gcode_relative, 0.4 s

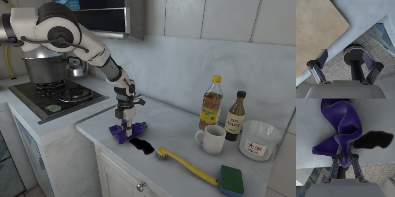R 373 -745 34, -1 0 -100, -74 -67 0, 15. L 680 248 188, 0 0 -100, 0 -100 0, 96. Camera -262 -792 497, 90 -7 -42, -7 -100 1

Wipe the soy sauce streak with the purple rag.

T1 G91 G1 X0.5 Y-1.1 Z-6.2 A0.0 B0.0 C0.0 S8.1
